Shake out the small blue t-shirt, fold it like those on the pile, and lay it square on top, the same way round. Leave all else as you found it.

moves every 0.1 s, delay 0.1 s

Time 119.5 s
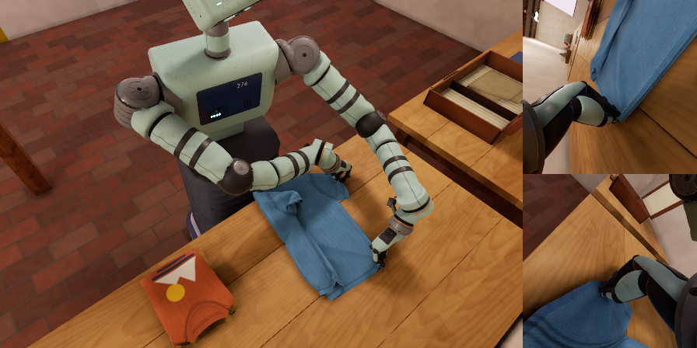C551 R564733426500600500595500531000t511534604i517534602m503543606e483669380 L584733353515595473587500549000t511461603i518465603m503461605e583686444

Li497514491
Lt506474484
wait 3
R498497500 L499497500
R498493499 L498495500
R497489499 L497493499
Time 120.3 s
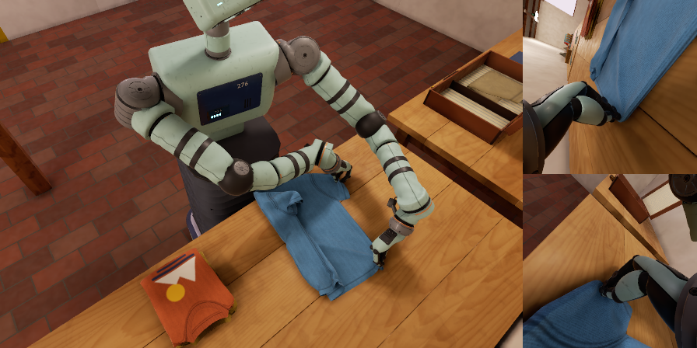C551 R564733426500600500595500531000t510535604i517534602m502543606e482669379 L584733353515595473587500549000t511459603i517467602m503460605e583686444

R495485500 L497491499500499500500
R494482499 L496489499
R493480498500500499500 L495489499500499499500
R490479497500500498500 L494490498501499498500
R487479496501500497500e493486483 L493490497502499497500
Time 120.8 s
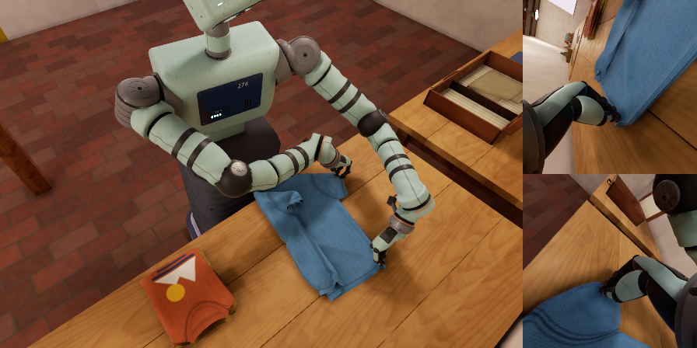C551 R562725425501600500595499531000t510536604i517534602m502543606e481665375 L583729352516595473586500550000t511459603i517467602m503460605e584685444

R485480494502500496500e490486481 L492491497502499496500
R483482494501500497500 L491492497502499496500t502505502i501491504m500498500
R482484494501500497500 L491493496502499497500
R481485493502500496500 L491494496502499497500
R480487492502500496500 L491495496502499496500t502502500i500497501m501501499
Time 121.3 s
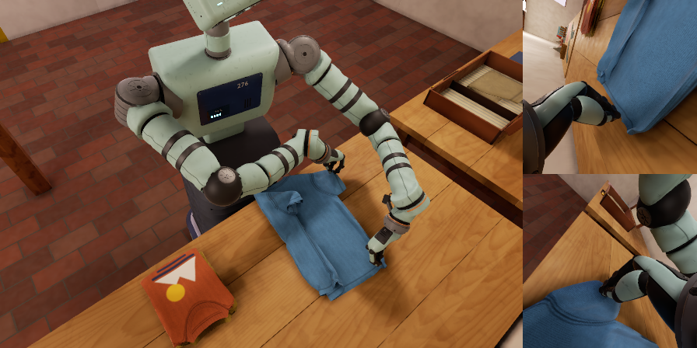C551 R554715422507600502595492530000t510536604i517534602m502543606e475660365 L579726350522595477585492552000t510460603i518463603m503458606e584682442

R480489491501500496500 L490494496502498496500t502495498i500501500m500504499
R479490490501500496500 L490495496502498497500t502499499i501499501m500502499
R478491490502499496500 L490496496502499497500t501501500i502497501
R478493491502499496500 L490497496502499496500t500504501i502495502m500500499
R478495490501500496500 L491498496502499496500m500500501
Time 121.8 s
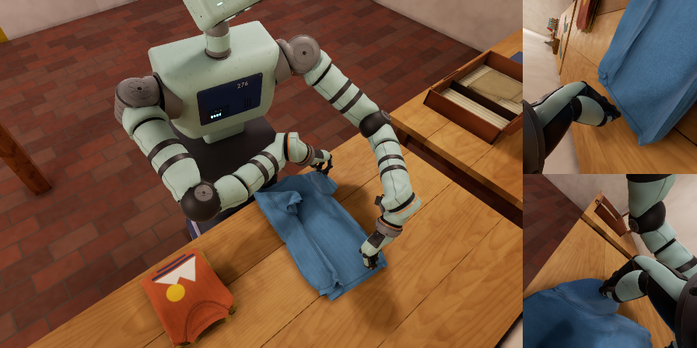C551 R544709417516599505594483530000t510536604i517534602m502543606e463661355 L575724347529594482583485554000t510459602i518463604m503458606e583680438

R479498489501500495500 L491498496502499496500t500502500m500500501
R479500490502499495500 L491499496502499496500i502496501
R479502490502498496500 L492499497502498497500t499503500
R480503490501498496500 L492499497501498497500
R483504492501499497500 L493500497501499497500t499501500i502496502m500501500
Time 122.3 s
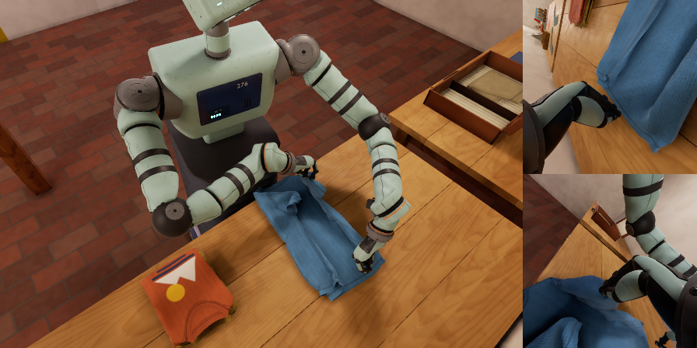C551 R533709411525597508591474531000t510536604i517534602m502543606e448666348 L571724345536592487580477555000t511460602i519463603m502457606e582679434

R486504494501499497500 L494500498501500498500t499501500m500501499
R490504495 L496500500501500498500
R493503497500499499500 L497499500
R496500499
R498499500
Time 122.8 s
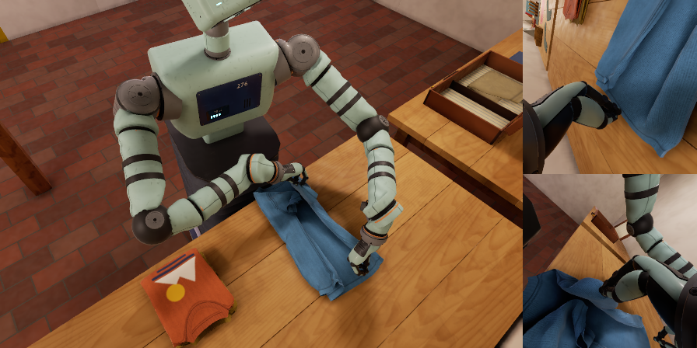C551 R526711407529595510590469532000t510536604i517534602m502543606e438669346 L569725344540591488579472555000t511461602i521459605m502458605e580679432

Li500501500
hold
Li499501500
hold
Lm499500500
L502498503500500501500t499505501i501497501m499496501
L504497505500500503500t499513501i501488502m499489501
L507496508499501505500t499519501i501485502m500484501
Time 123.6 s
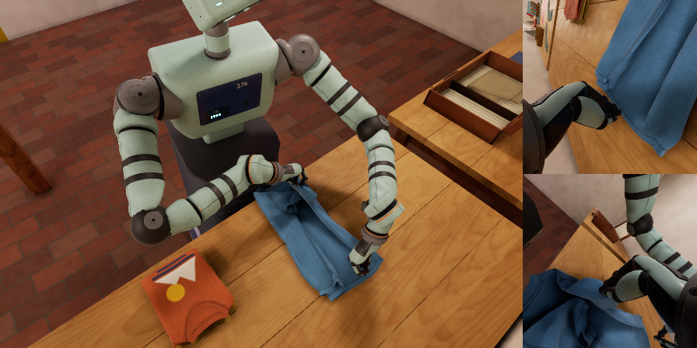C551 R526712407529595510589469532000t510536604i517534602m502544606e437669346 L569725344539591488579473555000t510462602i520460605m502458606e580679432

L510496510498502507500t500516501i499484501m501487500
L512496511498503509500t501509501i500489500
L512497511498503510500i499491499
L512497510498502510500t502501500i499497498
L512497510498502509500t501500500m501500499
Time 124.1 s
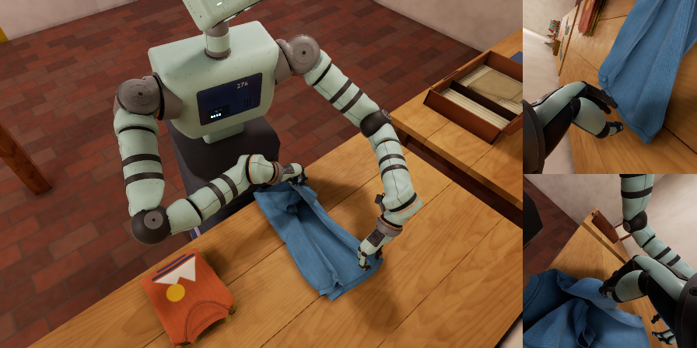C551 R526712407529595510589469532000t510536604i517534602m502544606e437669346 L575723349523596484584489553025t510480604i520442607m502442606e584680438

L510498510498503509500t501500500i499500499
L510499510498503510500i499500500
L509499509499502510500
L509500508499502509500t501499501i499500500
L509505507499501510500
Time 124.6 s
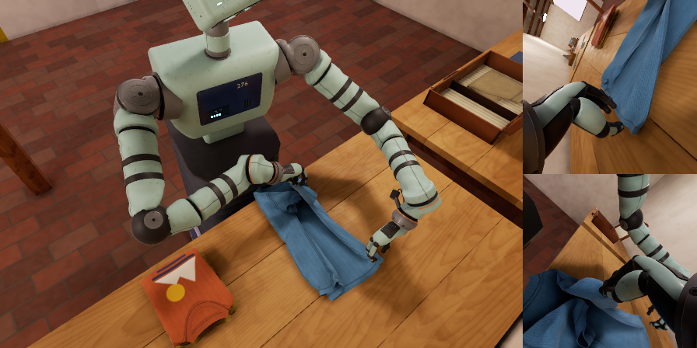C551 R526712407529595510589469532000t510536604i517534602m502544606e437669346 L581723354504598480587506549025t511480604i518442606m503442605e585681443

L508509506500501509500
L505511504500501507500
L501513502500501505500
L499513501
L498511501
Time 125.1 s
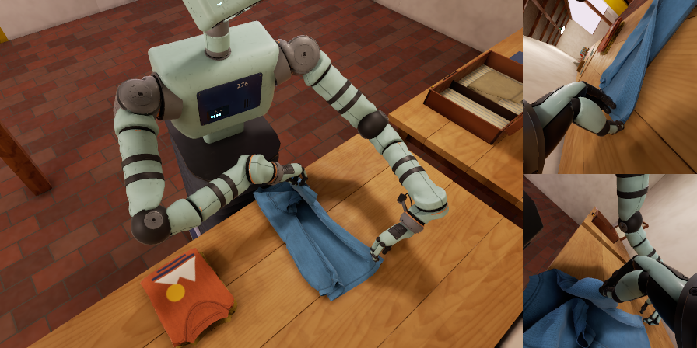C551 R526712407529595510589469532000t510536604i517534602m502544606e437669346 L583730356490597479586519547024t512479605i518442606m503442605e583683441

L499506501
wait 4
Lt501501500
hold
L498500501
hold
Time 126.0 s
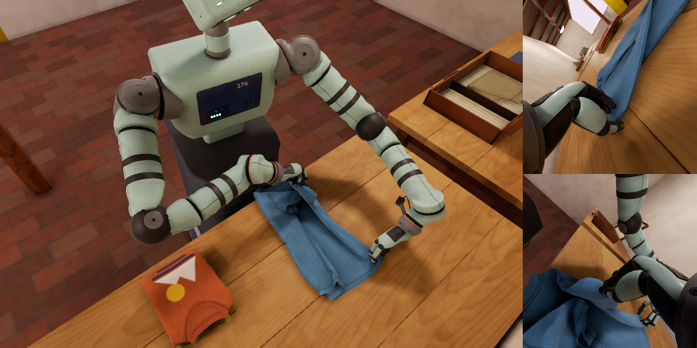C551 R526712407529595510589469532000t510536604i517534602m502544606e437669346 L583733356490597479586519547024t513479605i518442606m503442605e582684440

L499500500
L499501500t501501500
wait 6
L498502500
hold
hold
hold
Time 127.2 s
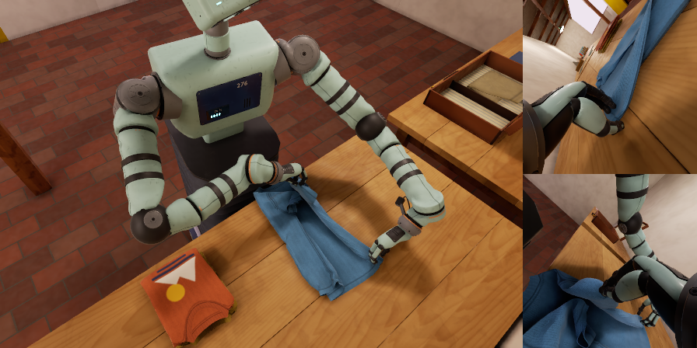C551 R526712407529595510589469532000t510536604i517534602m502544606e437669346 L583733356491597479586518547024t513479604i518442606m503442605e582684440

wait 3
L499502501500500500500t500496500i500506500m500505500
L498502501500500499500
L498502500501500498500i500506500m500505500
L498503500501500498500t500496500i500506500m500505500
L498503500501500498500i500506500m500505500
L498503500501500498500t500497500i500506500m500505500
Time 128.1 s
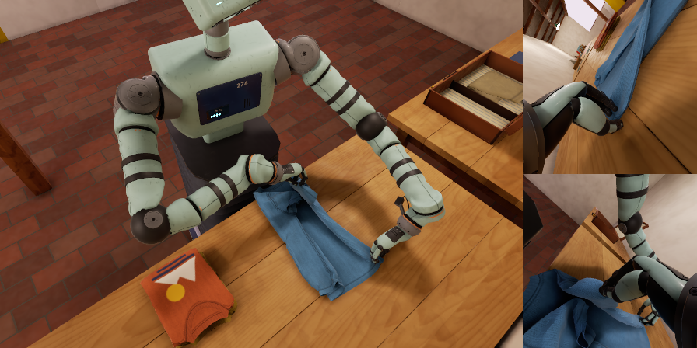C551 R526712407529595510589469532000t510536604i517534602m502544606e437669346 L584733356494598481587515547014t512476604i518450606m503448605e582684440

L497503500501500498500t500496501i500507500m500505500
L497503500502500497500t500496500i500507499m500505500
L498504500t501494500i500507498m500505500
L498504500501499499500t501493500i500506498m500506500
Lt501493500m500506500
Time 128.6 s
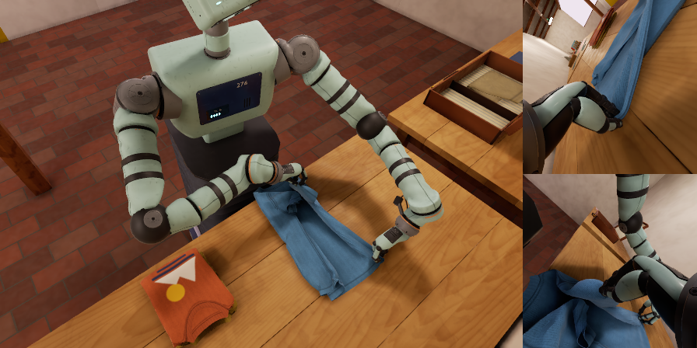C551 R526712407529595510589469532000t510536604i517534602m502544606e437669346 L583733356499599483587509548004t512474605i518459605m503456606e582683440

Lt501491499m500506499
Lt501489499
Lt501489499m500502500
Lt501488499
Lt501488498i499499500
